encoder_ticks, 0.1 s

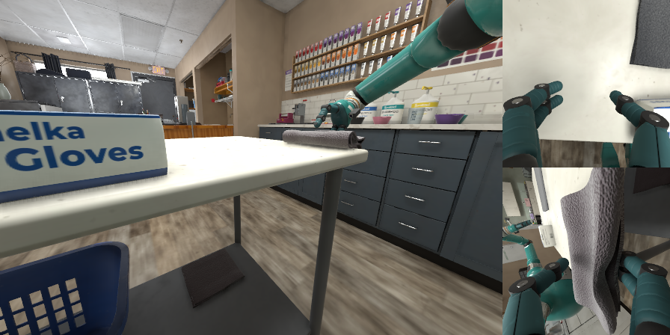R joints 101 97 -102 50 -7 105 -122, 457 -495 880, -1 86 -50, 1 -50 -86, 57, tips 0 -35 145, 12 39 146, -12 39 147. L joints 91 82 -24 116 -89 109 -35, 499 290 972, 30 0 -95, 1 -100 0, 70, tips 0 44 146, 12 -42 147, -12 -43 147. Torso joints 335. Head -34 14. Camera 166 -53 906, 80 -55 -25, -56 -83 0
3201,3152,882,2617,1966,3245,659,57,0,-35,145,12,39,146,-12,39,147,3079,2981,1780,3372,1030,3288,1651,70,0,44,146,12,-42,147,-12,-43,147,335,1657,2210

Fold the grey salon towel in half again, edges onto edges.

3204,3155,885,2619,1965,3247,664,47,0,-31,145,12,33,146,-12,34,147,3077,2982,1781,3372,1030,3288,1651,70,0,44,146,12,-43,147,-12,-43,147,335,1656,2210
